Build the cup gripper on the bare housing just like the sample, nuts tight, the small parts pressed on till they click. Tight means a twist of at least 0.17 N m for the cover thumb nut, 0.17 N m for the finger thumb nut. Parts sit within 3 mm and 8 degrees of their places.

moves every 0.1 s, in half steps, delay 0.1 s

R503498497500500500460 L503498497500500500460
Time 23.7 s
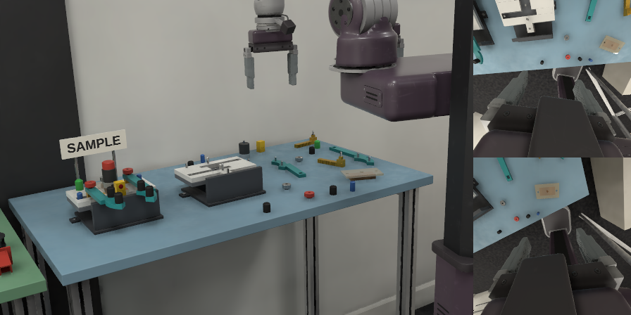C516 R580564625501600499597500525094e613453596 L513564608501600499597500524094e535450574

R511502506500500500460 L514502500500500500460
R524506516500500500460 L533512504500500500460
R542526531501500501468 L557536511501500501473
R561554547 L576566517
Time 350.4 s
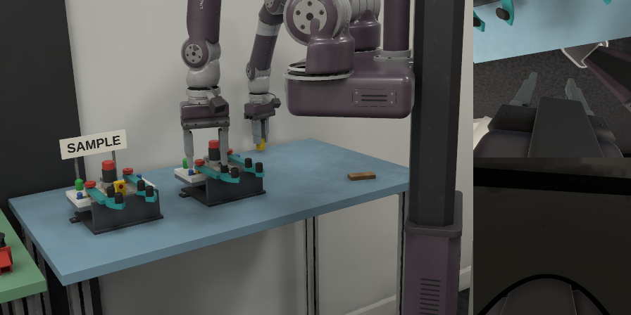C516 R508626722500600500571500571021e527512687 L475593550500600500599500517060e492469543

R504460417500440500500
R501464408499432499500
R498468405499430499500
R497470404499428499500
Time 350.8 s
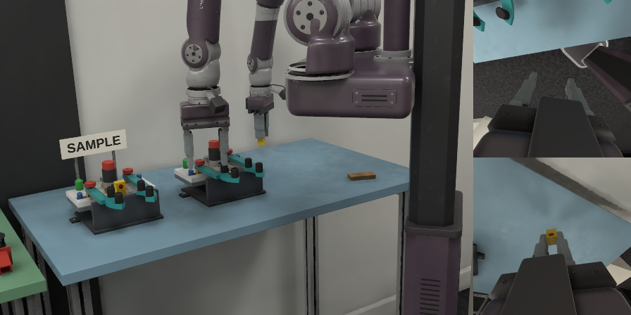C516 R509618704500600501531499595021e523495680 L475593550500600500599500517060e492469543

R494472404499426499500
R490474405499426499500
R487474405499426499500
R486476404500426500500
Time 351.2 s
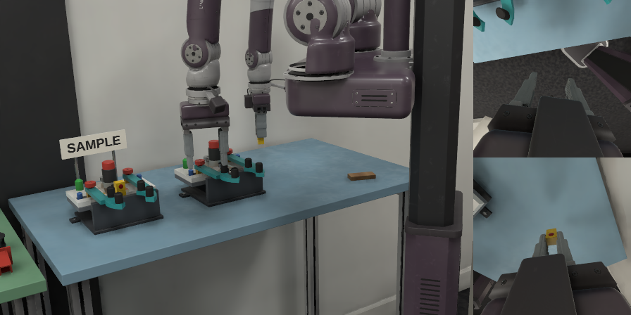C516 R508613687500600501485499599021e519488673 L475593550500600500599500517060e492469543

R483478404500426500500
R480480404499424499500
R477482407499426499500
R476484405500426500500
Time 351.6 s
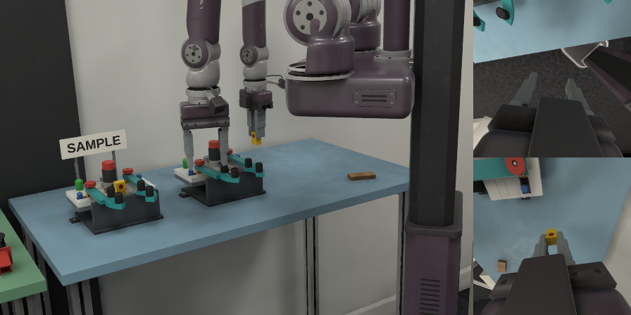C516 R504608668500600500436500577021e512482661 L475593550500600500599500517060e492469543

R474486404500426500500
R474490404500426500500
R473492405500426500500
R469494407500424500500
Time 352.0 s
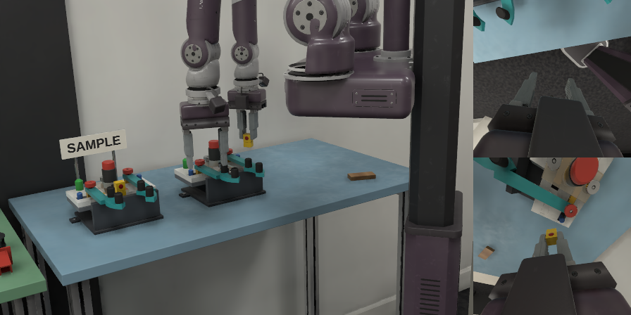C516 R497604646500600501404500527021e506478640 L475594550500600500599500517060e492469543

R464498408499426501500
R464504411497428500500
R464512419497434500500
R469520432499442501500
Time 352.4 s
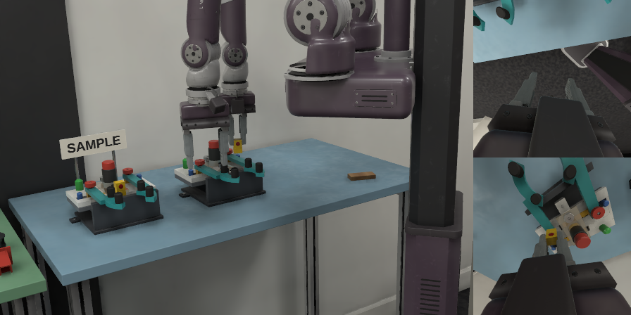C516 R489604628501600501403501474021e497478625 L475594550500600500599500517060e492469543

R476526453499460501500
R487526473499476501500
R496516490
R499504499
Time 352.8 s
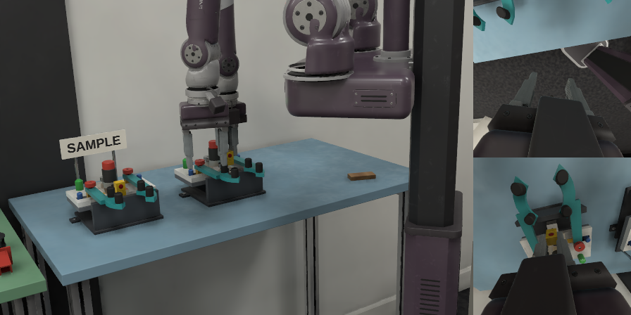C516 R484609620500600500413500450021e493483620 L475594550500600500599500517060e492468543

hold
hold
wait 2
R503500500
R504500501
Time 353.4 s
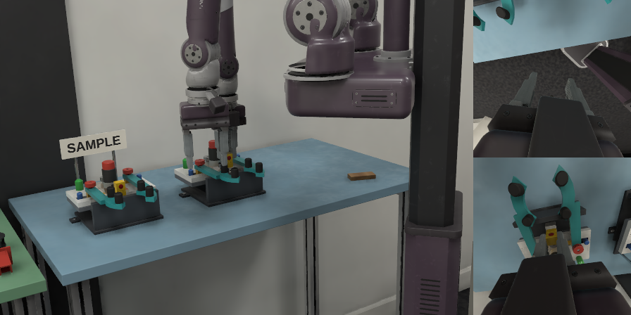C516 R484609620500600500413500450021e493483620 L475594550500600500599500517060e492469543

hold
hold
hold
R501500501
R501504504500498500500
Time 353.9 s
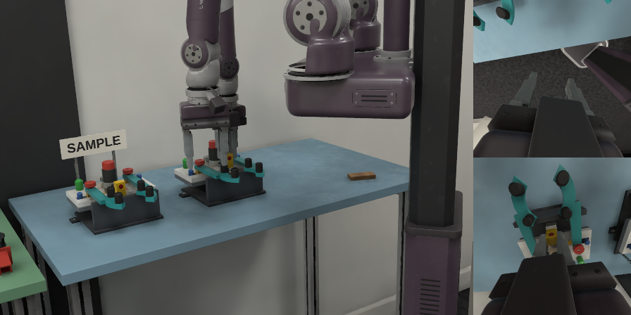C516 R484609620500600500413500450021e493483620 L475594550500600500599500517060e492469543

R503508506
R503508503
R501506501
R503510500
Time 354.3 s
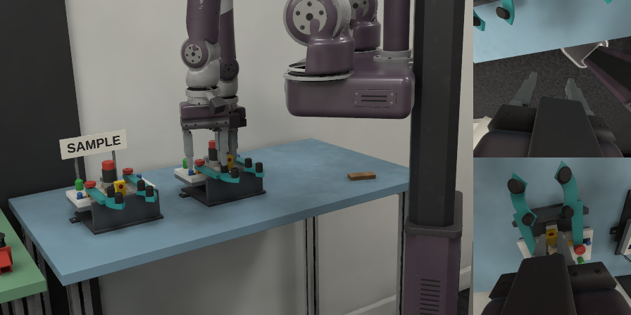C516 R484611621500600500414500449021e493484621 L475594550500600500599500517060e492469543

R504510499
R501508499
R503508500
R504508499
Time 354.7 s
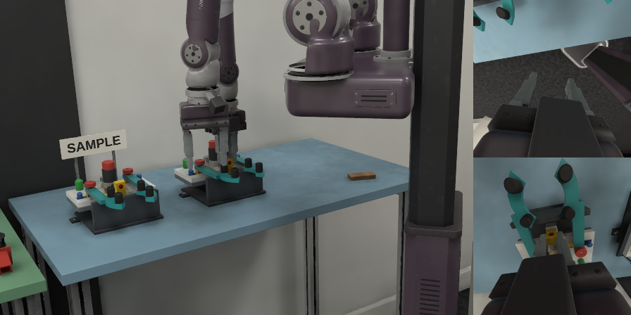C516 R484613621500600500414500449021e492487621 L475594550500600500599500517060e492468543

R504508499
R504512499
R503498500
hold
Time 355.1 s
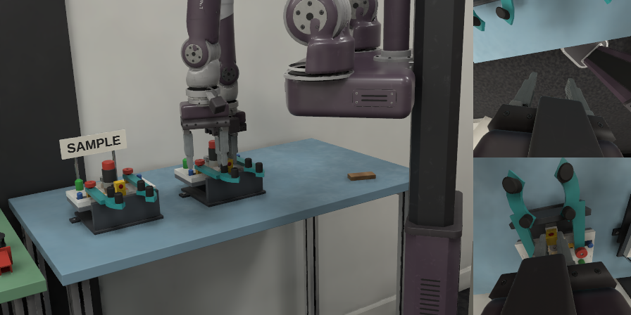C516 R484614621500600500414500450021e492487621 L475594550500600500599500517060e492469543

hold
R504498499
hold
hold
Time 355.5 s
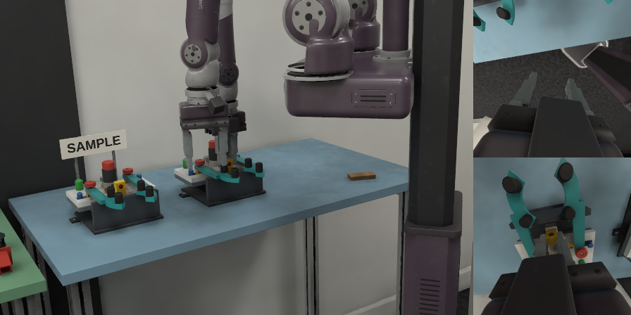C516 R484614621500600499414500450021e492487621 L475594550500600500599500517060e492468543

R503498500
hold
hold
hold
R503498500500500500500
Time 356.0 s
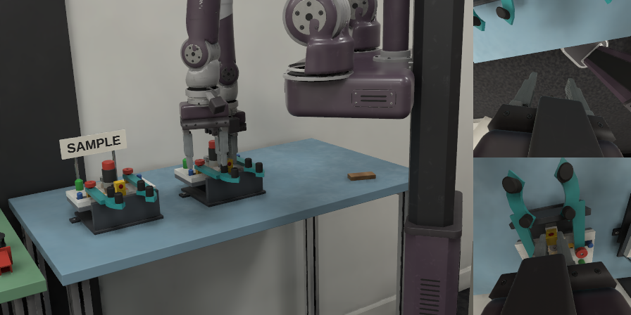C516 R484614621500600499414500450021e492487621 L475594550500600500599500517060e492468543

hold
hold
hold
R504498499501500501515
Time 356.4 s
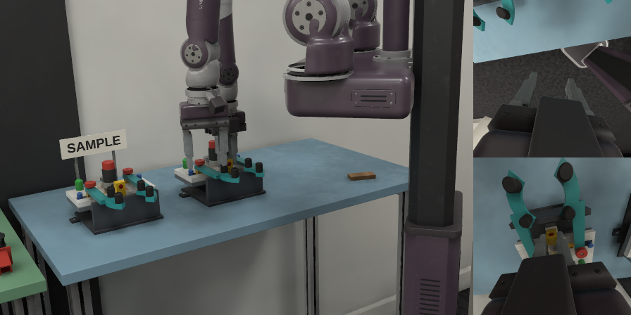C516 R484614621500600499414500450021e492487621 L475594550500600500599500517060e492468543

R504496499503498500509
R504482499
R500466500500500500500
R494462508
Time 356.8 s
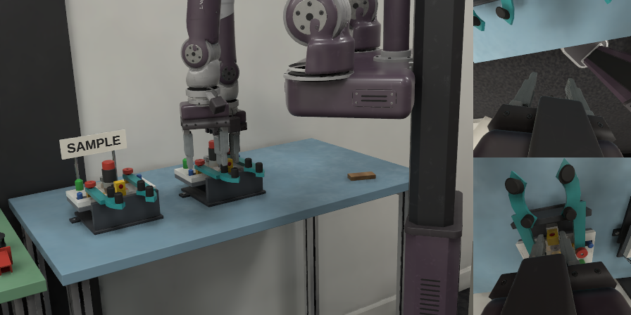C516 R484612621500600500414501449030e493486621 L475593550500600500599500517060e492469543

R490466521500500500500
R489468525
R489468528500500500514
R482464541
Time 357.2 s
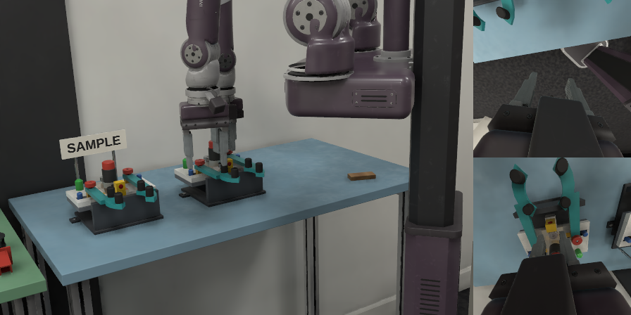C516 R482604625499600501414500449035e494477624 L475594550500600500599500517060e492469543

R473464552
R473478547
R483494534
R493500516
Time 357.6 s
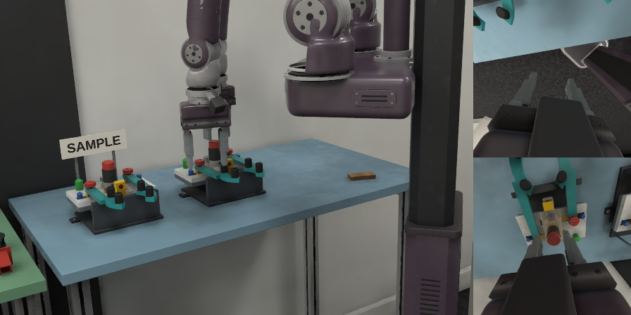C516 R477599634500600500414500449044e496475631 L475593550500600500599500517060e492469543

R499500504501502501500
hold
hold
R503498500
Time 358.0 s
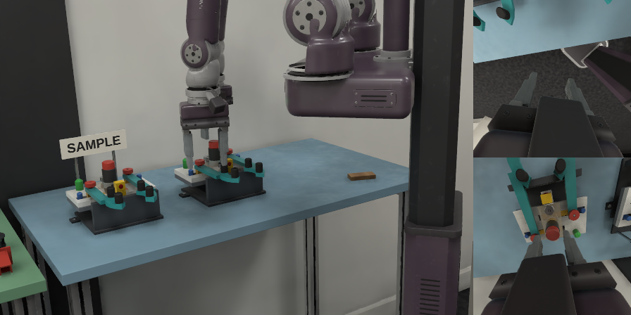C516 R476599635500600500413500450044e496475631 L475594550500600500599500517060e492468543

hold
R503502500
R501514499
R500528500
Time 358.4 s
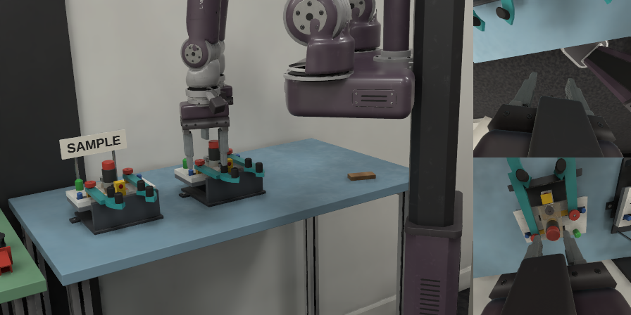C516 R476599635499600500413500450044e496475631 L475594550500600500599500517060e492469543

R500528500
R501518499500500500500
R501506499
R503502500
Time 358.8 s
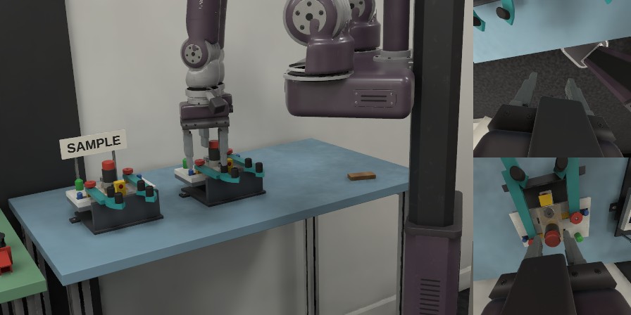C516 R476605635500600500413500450044e493480632 L475594550500600500599500517060e492468543

hold
hold
R501498499500500500460
R501498499500500500460
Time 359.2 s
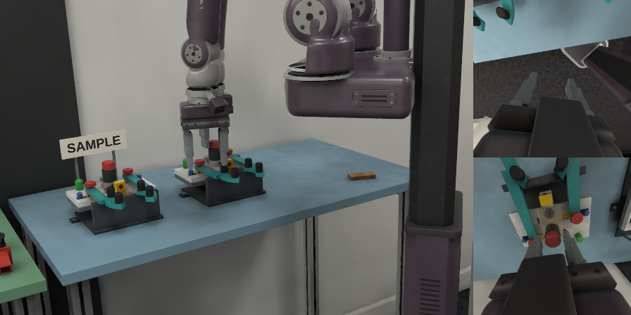C516 R476605635500600500413500450044e493480632 L475594550500600500599500517060e492468543

R501498499500500500464
R503498500
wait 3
R501500499
R501502499
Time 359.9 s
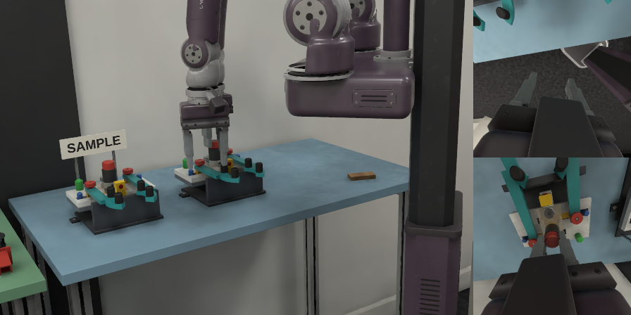C516 R476605635500600500413500450028e493480632 L475594550500600500599500517060e492469543

R503504500
R503508500
R501508501
R501512501
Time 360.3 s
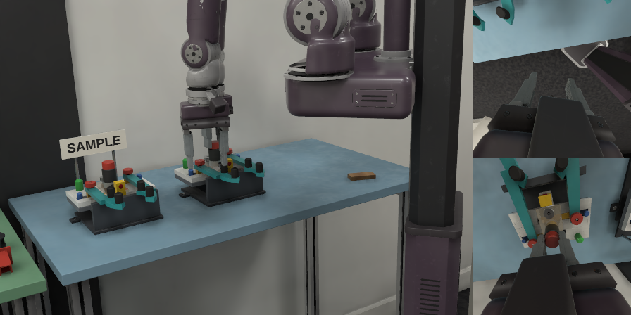C516 R476605635500600500413500450028e493481632 L475594550500600500599500517060e492469543

hold
R501498501
hold
hold
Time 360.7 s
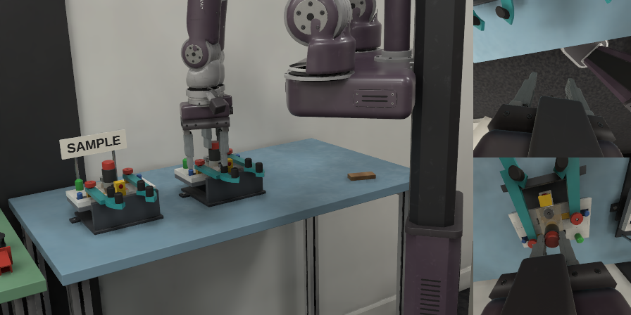C516 R476605635500600500413500450028e493481632 L475594550500600500599500517060e492469543

hold
hold
hold
hold
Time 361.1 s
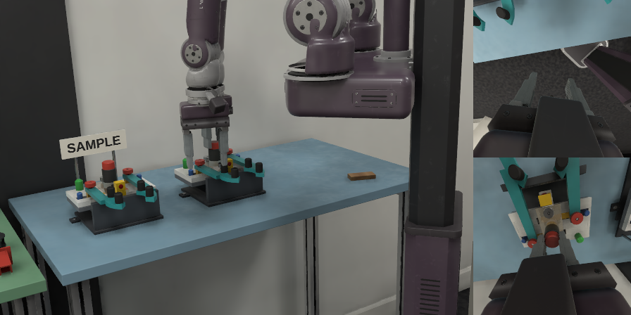C516 R476605635500600500413500450028e493481632 L475594550500600500599500517060e492468543

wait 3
R503496497
hold
R503498500
hold
hold
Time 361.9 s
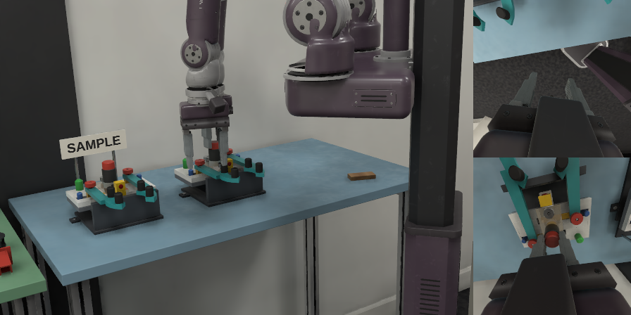C516 R476605635500600500413500450028e493481632 L475594550500600500599500517060e492468543

hold
hold
R501496499
hold
hold
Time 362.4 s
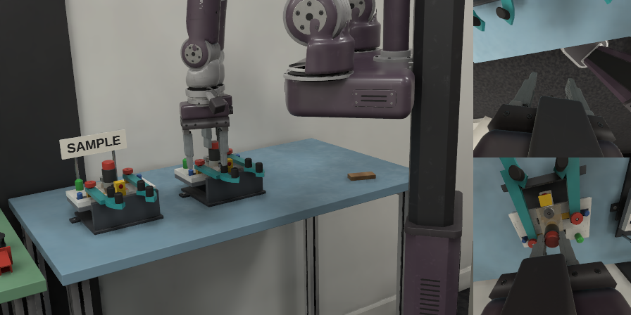C516 R476605635500600500413500450029e493481632 L475594550500600500599500517060e492468543

R503496500
R503496500
hold
R503494500
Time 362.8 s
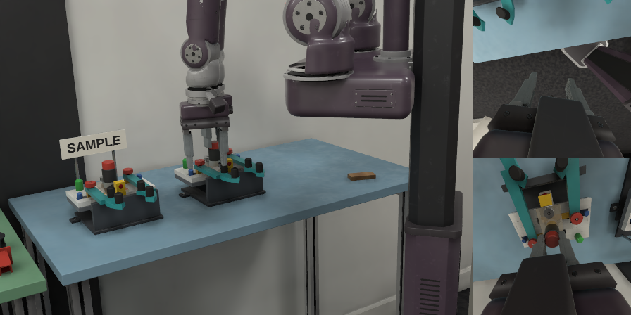C516 R476605635500600500413500450028e493480632 L475594550500600500599500517060e492468543

hold
hold
R501496499
R501494499
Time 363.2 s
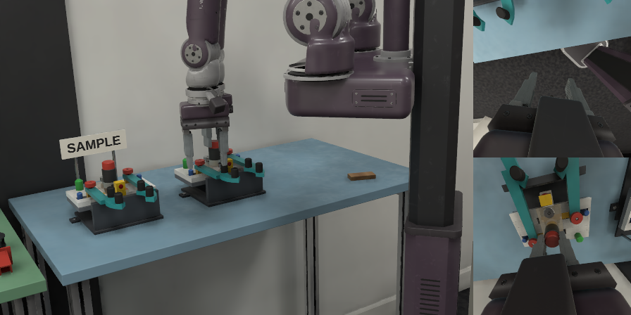C516 R476605635500600500413500450028e493480632 L475594550500600500599500517060e492469543

hold
hold
hold
hold
hold
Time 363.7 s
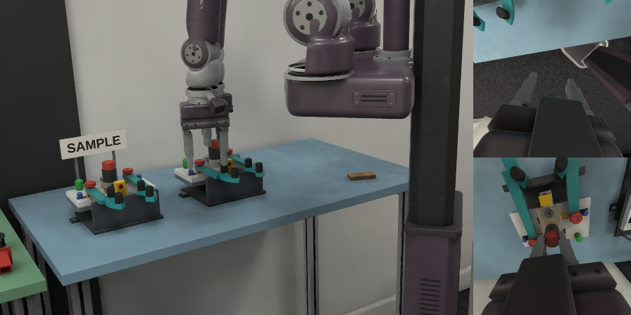C516 R476604635500600500413500450028e494480631 L475594550500600500599500517060e492468543

R503502500
R503506500
R503508500
R503508500
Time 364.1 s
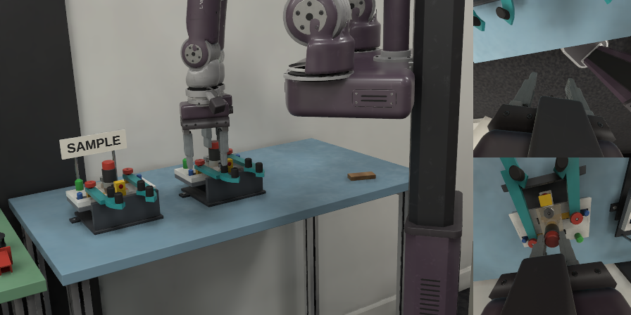C516 R476605635500600500413500450029e493480632 L475594550500600500599500517060e492468543

R503510500
R503514500
R501500501
hold
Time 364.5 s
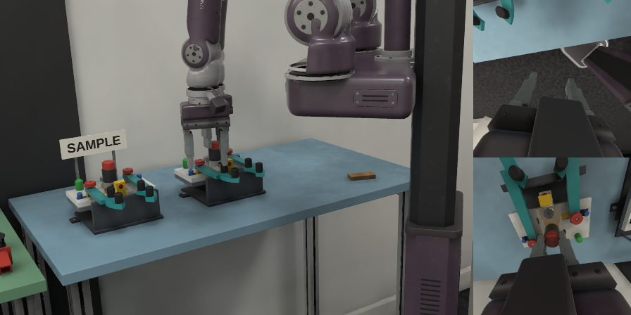C516 R476605635500600501413500450029e493481632 L476594550500600500599500517060e492469543

hold
hold
hold
hold
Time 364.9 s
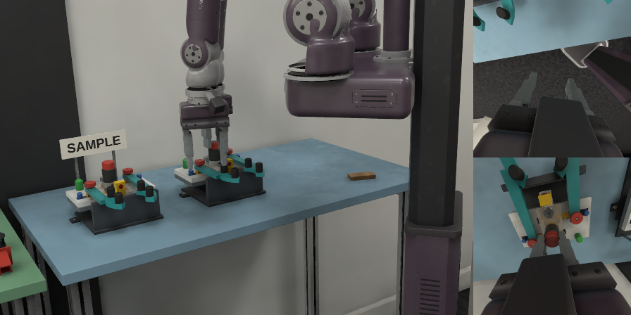C516 R476605635500600500413500450028e493481632 L475594550500600500599500517060e492469543

R504502499
R504504499
R503506500
R503508500
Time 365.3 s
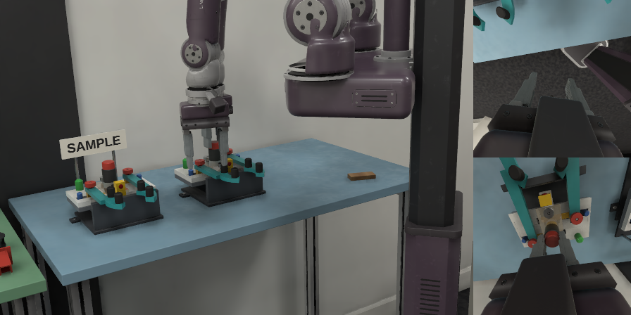C516 R476605635500600501414500450028e493481632 L475593550500600500599500517060e492469543

hold
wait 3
R503504500
R503502500
hold
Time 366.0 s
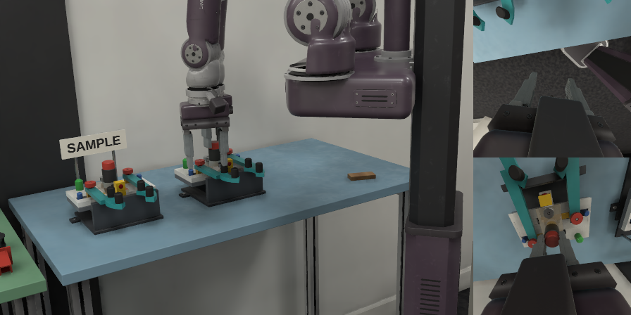C516 R476605635500600500413500450028e493481632 L475594550500600500599500517060e492469543

hold
R503498500
hold
hold
hold
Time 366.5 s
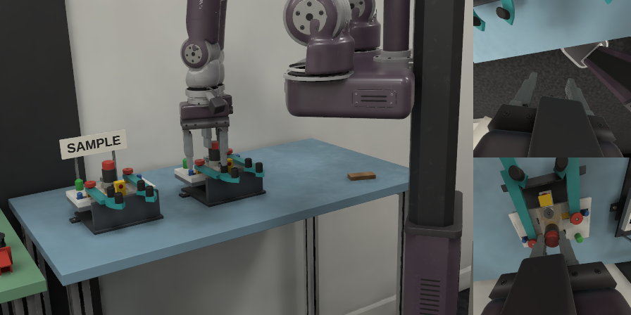C516 R476605635500600500413500450028e493480632 L475594550500600500599500517060e492469543

R503498500500500500515
hold
hold
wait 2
R501482499
